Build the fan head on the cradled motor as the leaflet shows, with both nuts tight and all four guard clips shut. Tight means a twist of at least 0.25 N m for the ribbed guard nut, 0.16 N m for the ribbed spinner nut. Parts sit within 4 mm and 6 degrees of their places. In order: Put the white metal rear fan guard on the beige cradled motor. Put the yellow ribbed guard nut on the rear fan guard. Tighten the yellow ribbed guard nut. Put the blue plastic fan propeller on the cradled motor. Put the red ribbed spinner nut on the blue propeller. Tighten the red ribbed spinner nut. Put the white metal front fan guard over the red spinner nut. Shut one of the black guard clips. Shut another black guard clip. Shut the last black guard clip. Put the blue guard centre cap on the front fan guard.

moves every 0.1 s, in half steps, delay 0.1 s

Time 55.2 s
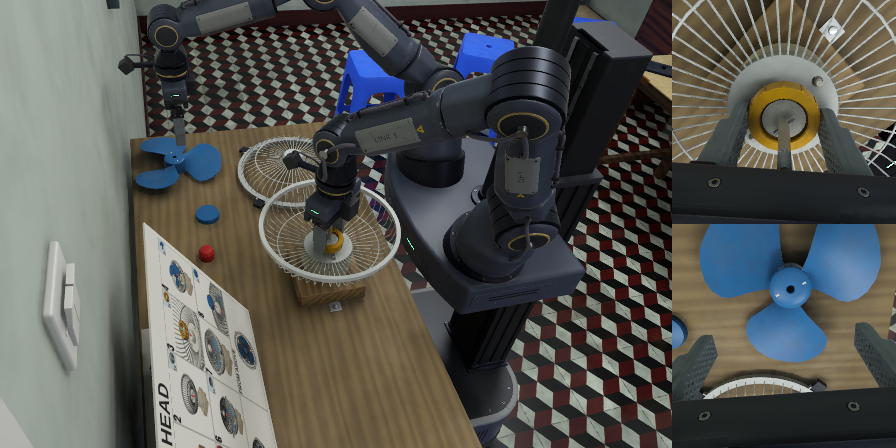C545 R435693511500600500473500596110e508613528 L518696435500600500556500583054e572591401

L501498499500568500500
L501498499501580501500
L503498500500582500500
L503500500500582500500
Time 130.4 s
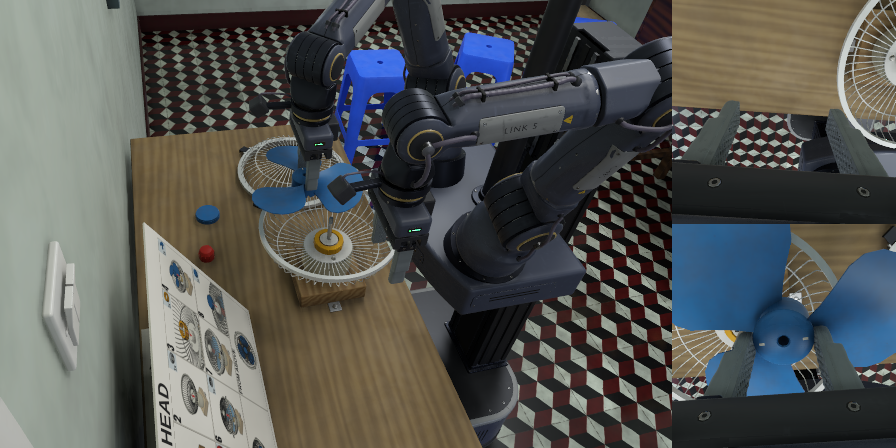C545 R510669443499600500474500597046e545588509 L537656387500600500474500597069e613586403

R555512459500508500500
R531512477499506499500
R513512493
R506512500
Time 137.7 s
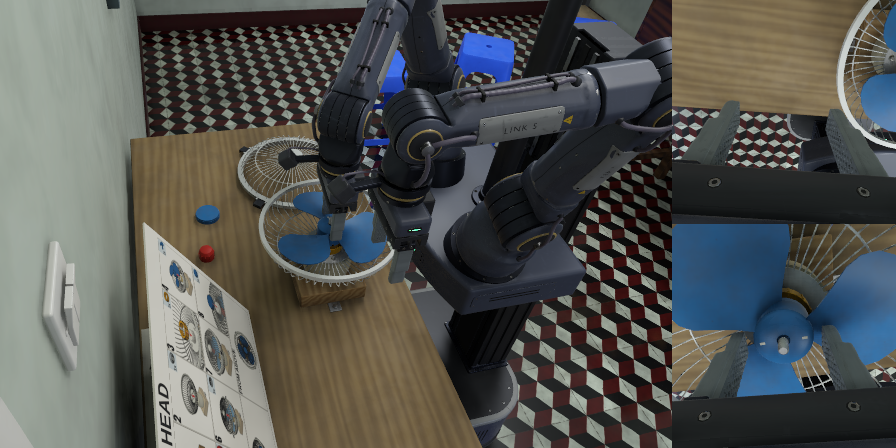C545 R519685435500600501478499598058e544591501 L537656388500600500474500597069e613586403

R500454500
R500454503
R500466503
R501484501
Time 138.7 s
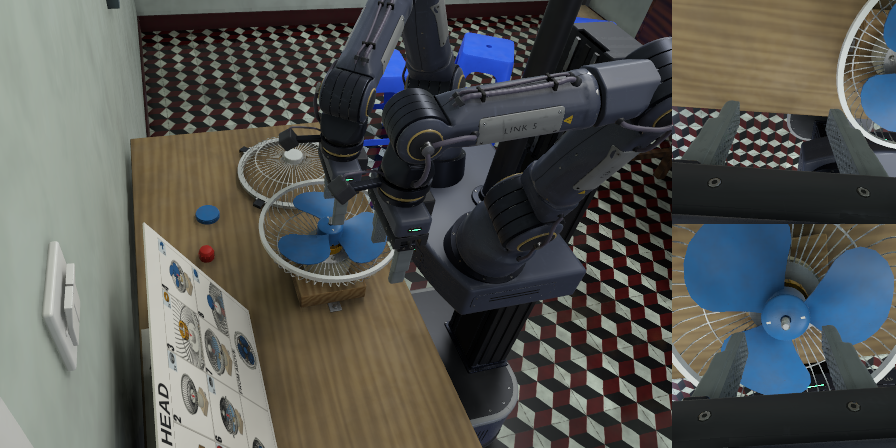C545 R519676434500600501478499598058e546589503 L537656388500600500474500596069e613586403

R496494527 L476498521500496500500
R496494538 L463498531500492500494
R492492551499498501500 L448500541499488501500
R489492557 L437504550499486501500
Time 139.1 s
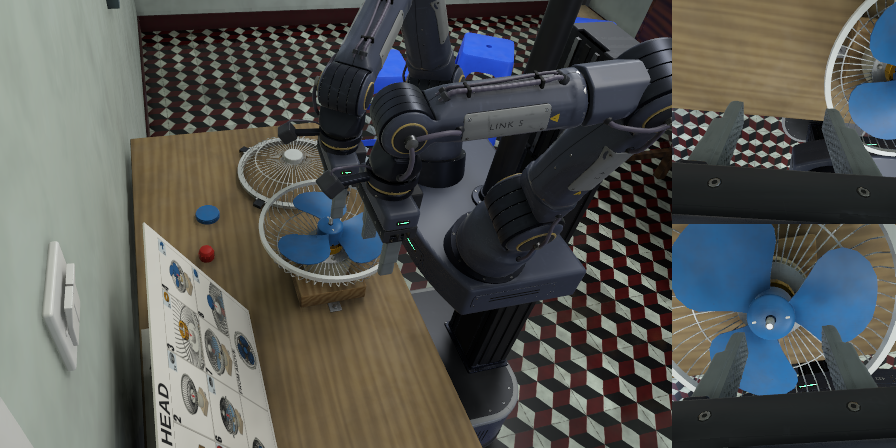C545 R518675442499600500478500598058e547588509 L529656393500600500468500595063e606586401

R488492561500496500500 L434506553500486500500
R488492564501496499504 L432508551500484500497
R489492562 L435508548499484501507
R490494564500498500500 L437510550500486503500
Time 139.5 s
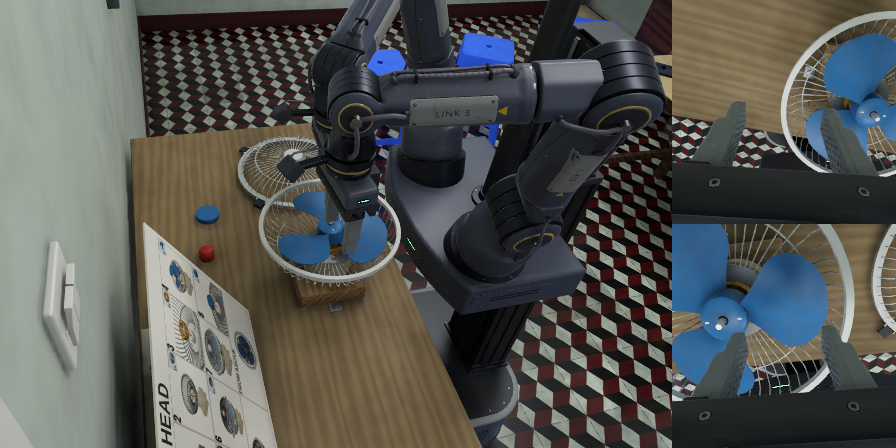C545 R515673454500600500476500597058e548585520 L515658404501600500458501591060e592587399

R490496564 L437510550501486501500
R489496565500498500504 L435512548500486500496
R488498561500498500504 L437514547499486501500
R488500561500498500497 L437516547500486503494
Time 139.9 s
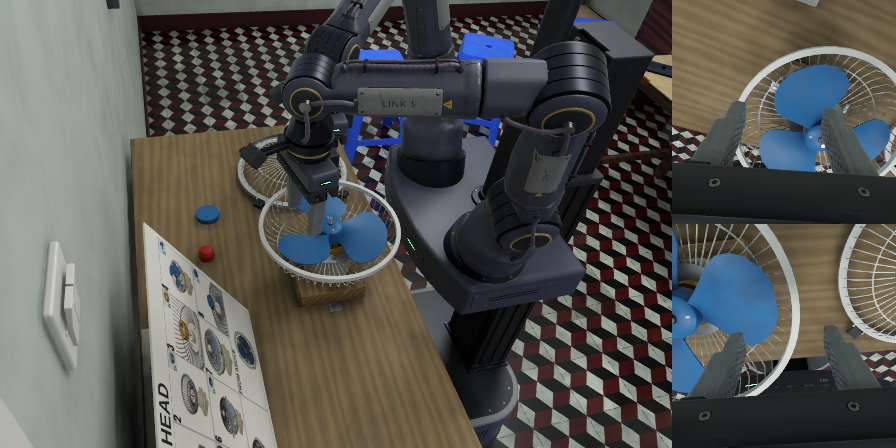C545 R512673467500600500474500597062e551584530 L501660413501600499449501586060e577590401

R489500562 L437516547501484501504
R489502562500498500500 L438516545500484500506
R488504567 L439518547499486501500
R488504569 L438522548500486503506
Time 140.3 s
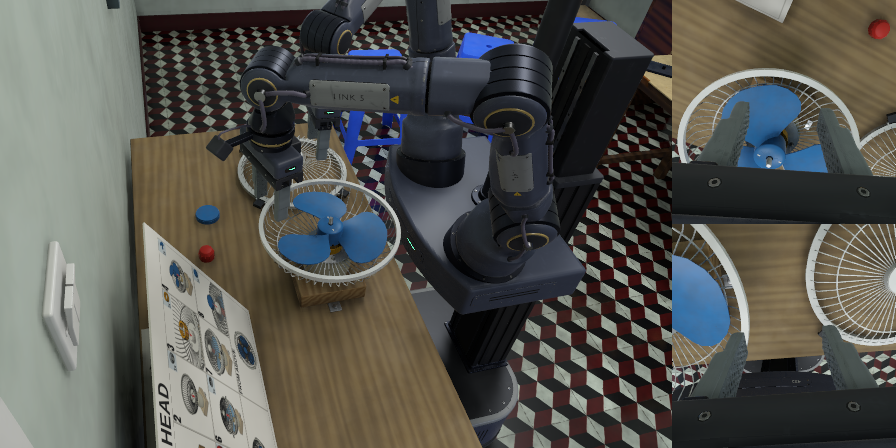C545 R509674480500600499473501596059e554584538 L488664423501600499440501580052e563594406

R486502574 L434528550501486501500
R486504576 L431532550500486500500
R486506579 L431538550500486500500
R488508575 L438540548499486501497
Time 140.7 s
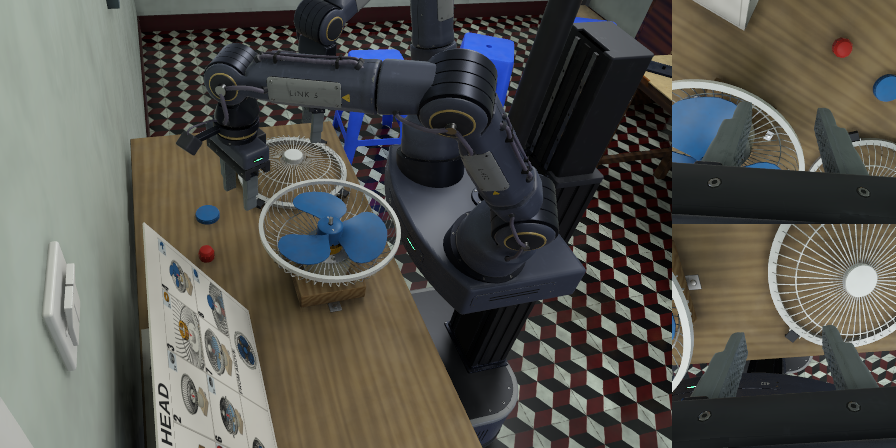C545 R506675496500600499473501596059e559585546 L473671434501600500432501573050e548602414

R488510569 L444546545500486503500
R489512565 L451550541500486503500
R490514555 L463552528501486501500
R492516545 L475556520500488500500
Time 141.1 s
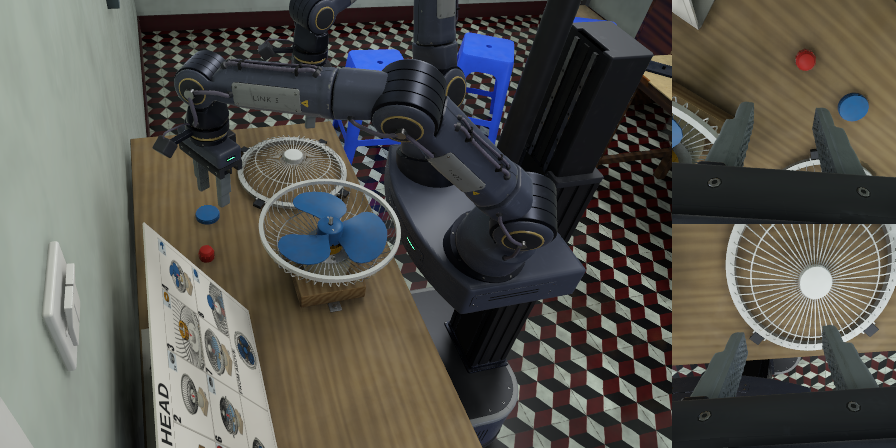C545 R504677509500600499473501596059e562585551 L463680442500600499425501566047e537612421

R493518530 L486560511
R493522521 L492568506
R497532511 L496576501501498501500
R499544504 L497580503
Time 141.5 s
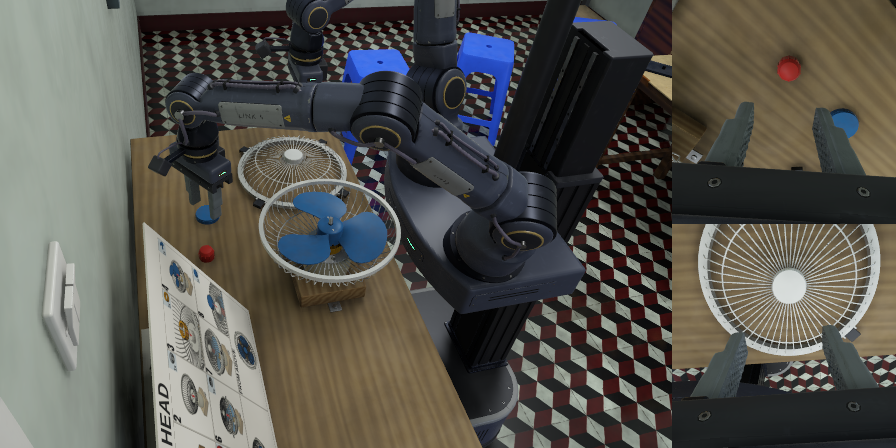C545 R502683515500600499473501596059e561585550 L460696444501600500422501563047e532617423

R500548503 L499572501
R500546503 L499560501
R500532500 L500540500e489520494
R500518497 L503524500
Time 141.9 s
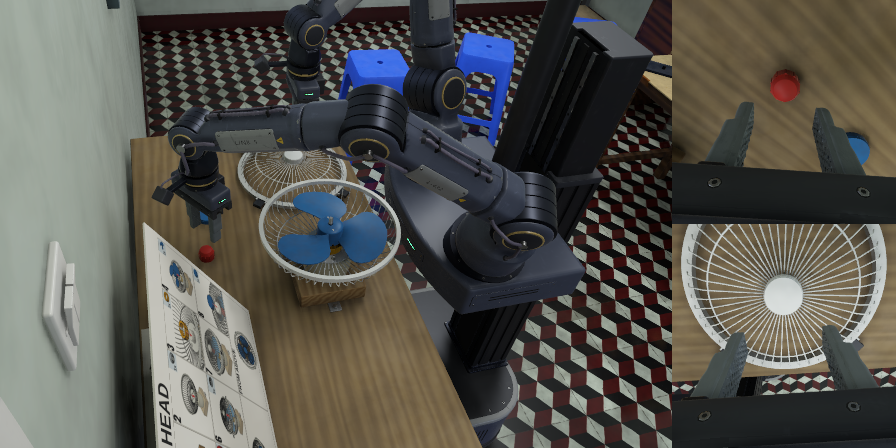C545 R501691516500600500473500596059e556585547 L459708444501600500422501563047e529622423

R501508499 L503510497
L501502499
hold
hold
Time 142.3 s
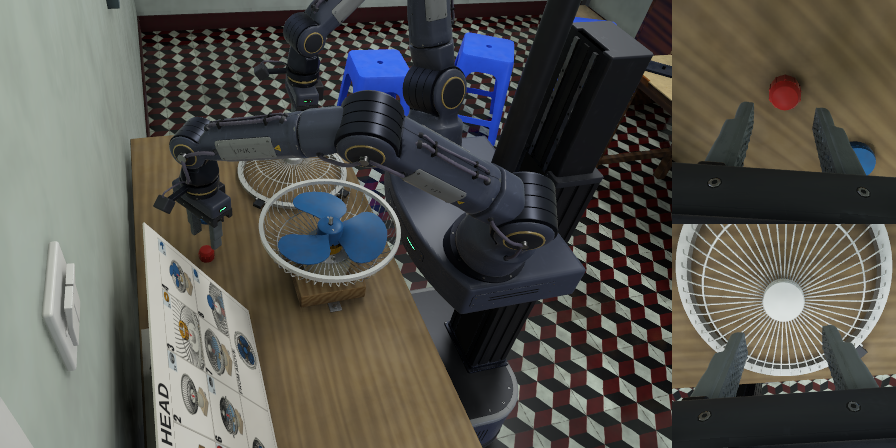C545 R501693515500600500473500596059e555585546 L459710444500600500422500563047e529623422

hold
hold
R503498497
R503498494
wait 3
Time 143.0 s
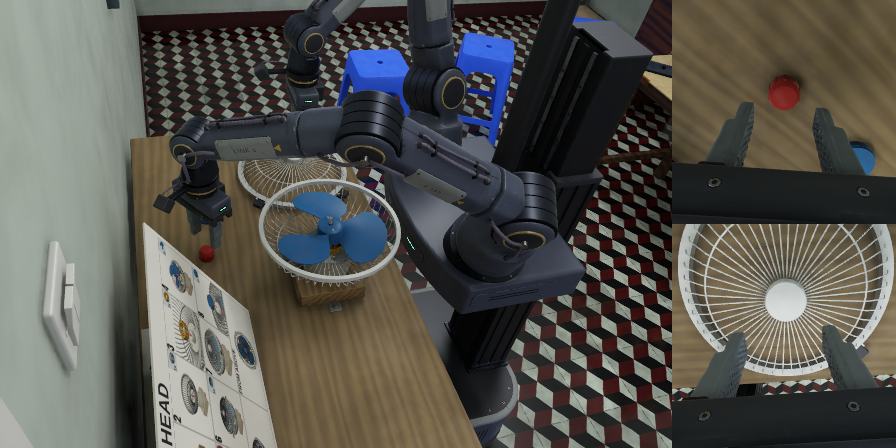C545 R501693515500600500473500596059e555585546 L459710444500600500422500563047e529623422

L501504499499500501503
L503512497499500501496
L501526499500502500500
L500536497500502500494
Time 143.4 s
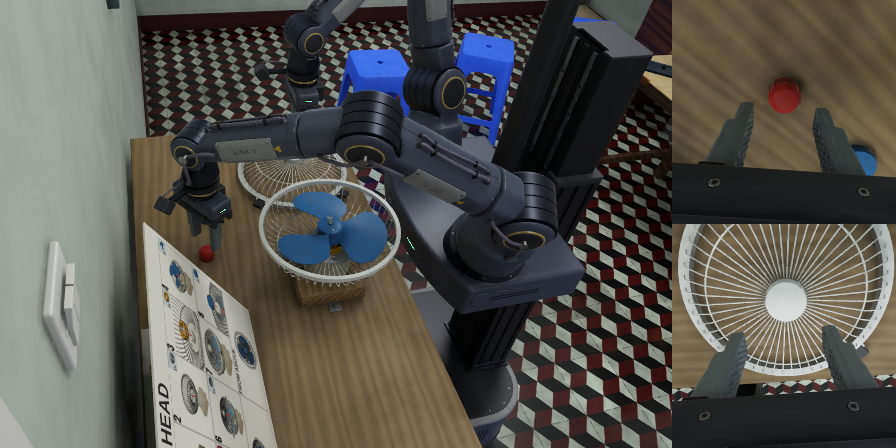C545 R501693515500600500473500596059e555585546 L459713444500600499422500563043e528624422

L499544496
L499540496
L500530497
L501520499
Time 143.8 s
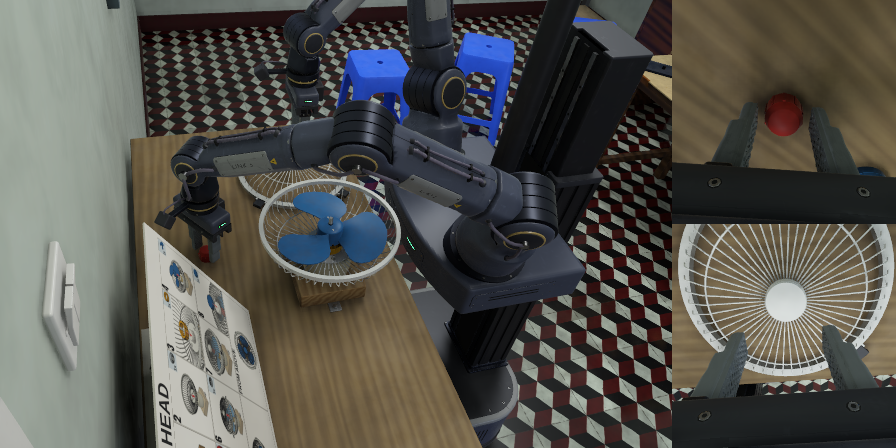C545 R501693515500600500473500596059e555585546 L458722443500600499423500563041e526628423

hold
hold
hold
L501498499501500501470
hold
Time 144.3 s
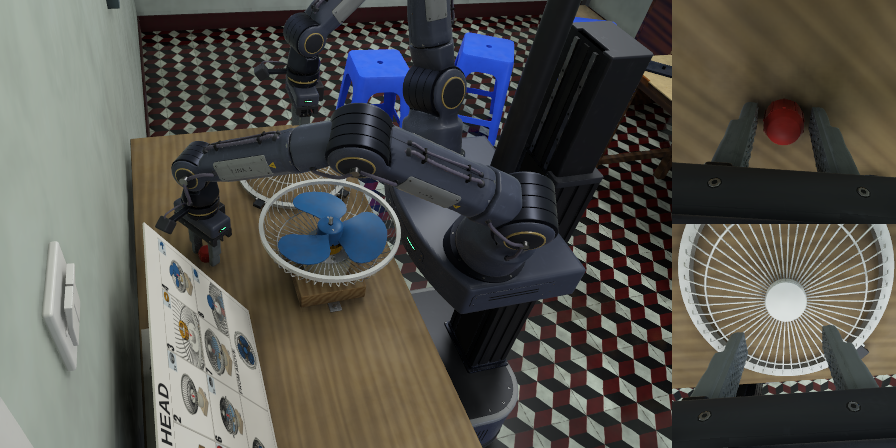C545 R501693515500600500473500596059e555585546 L458722443500600500423500563041e526629423

L503498500500500500500
L503498500
hold
hold
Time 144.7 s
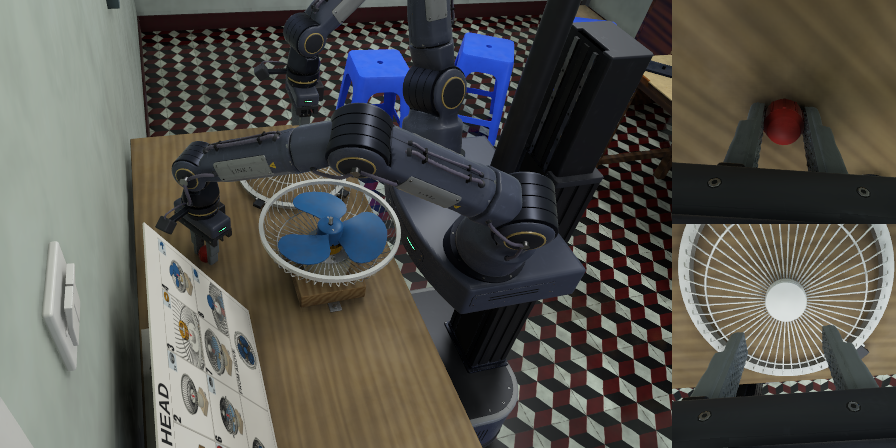C545 R501693515500600500473500596059e555585546 L458722443500600500423500563029e526629423

hold
hold
L503492500
L501482499
L503464497
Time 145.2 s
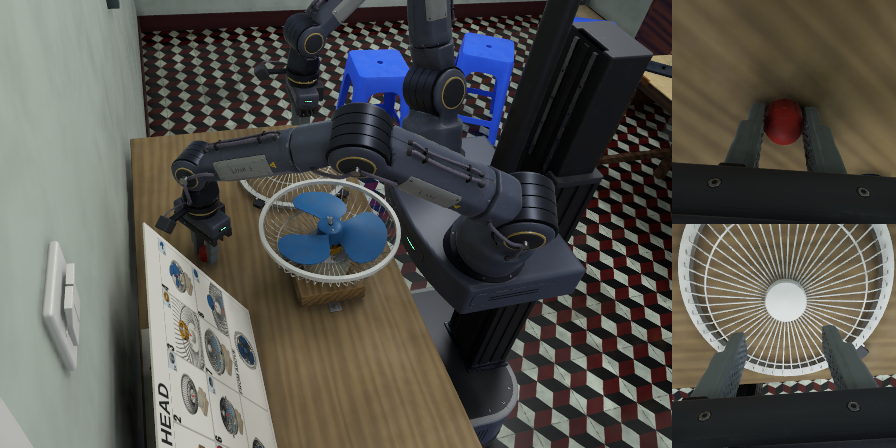C545 R501693515500600500473500596059e555585546 L458721443500600499423500563029e526628423

L503446497
L504426499
L506414500
L506408500
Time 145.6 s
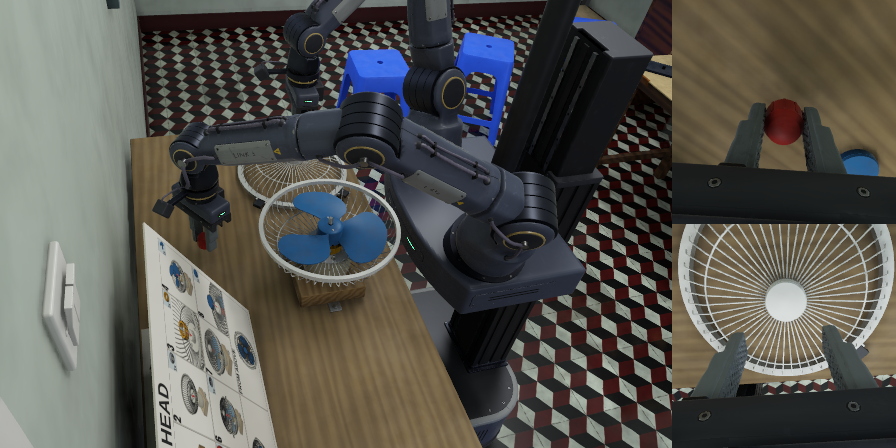C545 R501693515500600500473500596059e555585546 L459707443499600500423500563029e530621422

L506412500
L510412499
L520414497
L537414494e535458484
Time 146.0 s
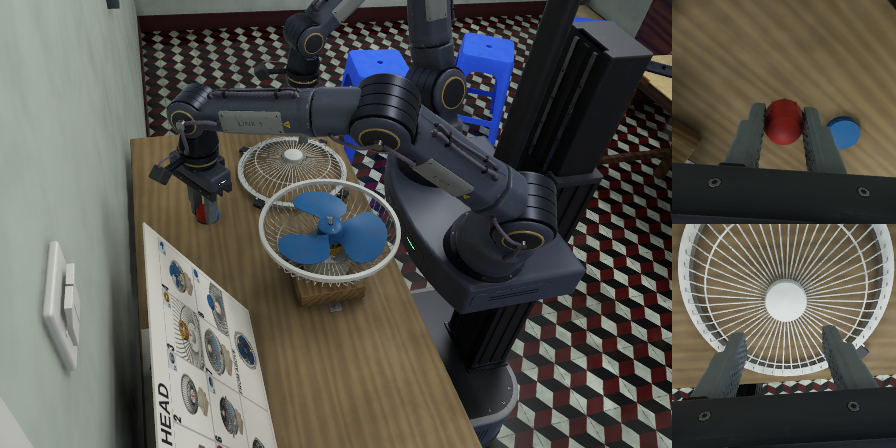C545 R501693515500600500473500596059e554585546 L461689443499600500423500563029e535614422

L554420491
L565444488501500499500
L569470487
L575488487
